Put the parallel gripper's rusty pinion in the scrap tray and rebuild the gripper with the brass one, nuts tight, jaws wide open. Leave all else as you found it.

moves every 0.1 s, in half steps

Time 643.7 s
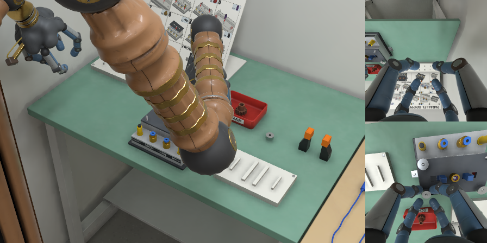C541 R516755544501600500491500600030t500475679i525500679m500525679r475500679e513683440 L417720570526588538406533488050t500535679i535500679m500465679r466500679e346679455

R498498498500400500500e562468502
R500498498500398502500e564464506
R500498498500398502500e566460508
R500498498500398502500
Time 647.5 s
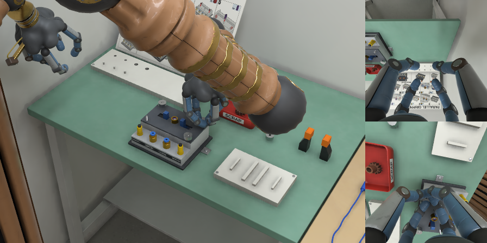C541 R517757543499600500404499471000t500489676i507492673m512507673r487515675e542663445 L417720569526588538406533489050t500535679i535500679m500465679r466500679e345679455

R494496503500576500500t500519487i475508480m488474480r532486477
R494496503500576500500t500519488i476507483m488479484r528484480
R497496506502578498500t500518488i478508483m488483488r525484482
R497496508502576498500t500517489i480510486m488486491r522481485
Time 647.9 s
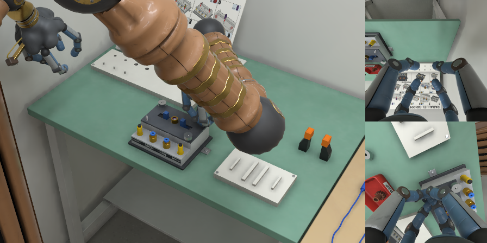C541 R516757543499600500404499529000t500489676i507489673m513500668r497519670e533671442 L417720569526588538406533489050t500535679i535500679m500465679r466500679e346679455

R497496508500576498500t500516490i482511487m487488492r517480489
R497498508500578500500i481511487m486490493r513481491
R498500500500500500500t500516490i482511488m486491494r511480493
Rr511480493
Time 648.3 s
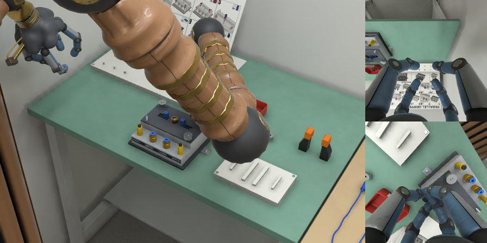C541 R516757543499600500413500550000t500488677i508489673m514500669r498519669e527676440 L417720569526588538406533488050t500535679i535500679m500465679r466500679e346679455

hold
Ri480511487
Rm486490493
Ri481511488m486491494
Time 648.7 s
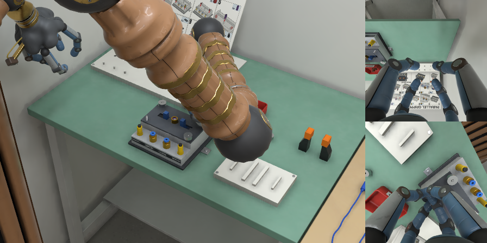C541 R516757543499600500413500549000t500488677i508489673m514500669r498519669e527675440 L417720569526588538406533488050t500535679i535500679m500465679r466500679e346679455

R500500502500500500500t500515491i483511490m486493496r510481494
R500500502500504500500t500514492i484511491m486494497r509481495
R500500502500508498500t500513492i485511491m486495497r508481496
R500500502500510498500t500513492i486512492m487496498r507481497
